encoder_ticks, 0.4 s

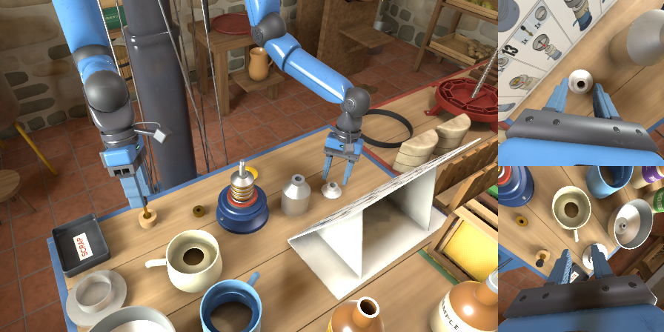R joints 6 -7 118 0 -91 114, 455 -253 222, 34 -3 -94, 82 -48 31, 39. L joints 13 12 68 14 -75 110, 520 266 63, 15 -20 -97, -80 -60 0, 47. Torso joints 815. Base. Camera 987 -316 776, -61 38 -69, 52 85 1
2112,1965,3391,2047,1015,3340,39,2198,2185,2819,2206,1200,3303,47,815,0,0,2048

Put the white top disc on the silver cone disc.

2112,1965,3391,2047,1015,3340,39,2196,2208,2717,2209,1279,3284,7,815,0,0,2048
